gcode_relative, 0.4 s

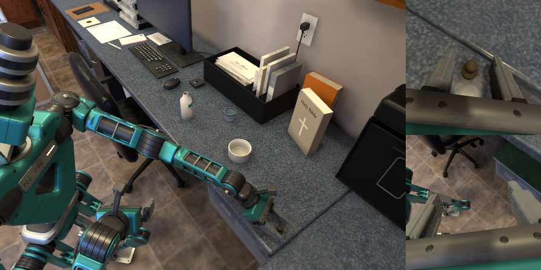R 352 -28 174, -9 75 -65, 99 14 3, 94. L 775 43 34, 76 -27 -59, -34 -94 0, 50. Camera 611 -366 837, -12 68 -72, 99 17 -1

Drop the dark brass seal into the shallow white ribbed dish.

T2 G91 G1 X0.0 Y-0.1 Z0.0 A0.0 B0.0 C0.0 S9.8
